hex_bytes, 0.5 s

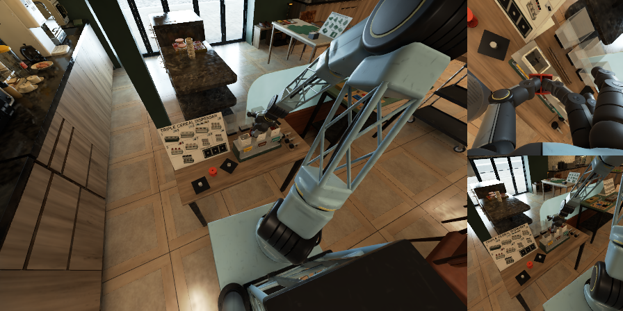R 127 672 695, -27 88 39, 28 -32 91, 0, tips 0 -19 175, 30 95 176, 0 1 176, -30 95 176. Base. Camera 937, 0 80 60, 100 0 0

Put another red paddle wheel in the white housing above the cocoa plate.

71695B8515F17CDC28FFF800800800800800800800800800800800800800800800
